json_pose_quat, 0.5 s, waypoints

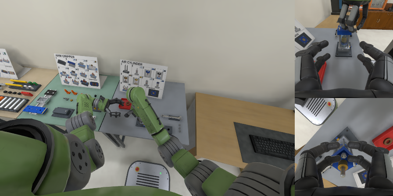R 422 117 152, 0 0 -100, 64 77 0, 15, tips 18 -15 131, 18 16 130, -18 16 131, -18 -15 130. L 461 259 160, 0 -97 -26, -100 0 0, 72, tips 18 44 147, 18 -44 147, -18 -43 147, -18 44 146. Base. Camera 106 13 829, 58 8 -81, 14 -99 0
{"right": {"position": [0.422, 0.117, 0.152], "rotation": [0.002, 0.343, 0.940, 0.002], "gripper": 0.015, "thumb": [0.018, -0.015, 0.131], "index": [0.018, 0.016, 0.130], "middle": [-0.018, 0.016, 0.131], "ring": [-0.018, -0.015, 0.130]}, "left": {"position": [0.461, 0.259, 0.160], "rotation": [0.432, 0.560, -0.560, 0.431], "gripper": 0.072, "thumb": [0.018, 0.044, 0.147], "index": [0.018, -0.044, 0.147], "middle": [-0.018, -0.043, 0.147], "ring": [-0.018, 0.044, 0.146]}, "base": [0.000, 0.000, 0.000]}

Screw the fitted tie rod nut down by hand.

{"right": {"position": [0.419, 0.110, 0.152], "rotation": [0.001, 0.130, 0.992, 0.002], "index": [0.018, 0.016, 0.131], "ring": [-0.018, -0.016, 0.131]}, "left": {"middle": [-0.018, -0.044, 0.147], "ring": [-0.018, 0.044, 0.147]}}
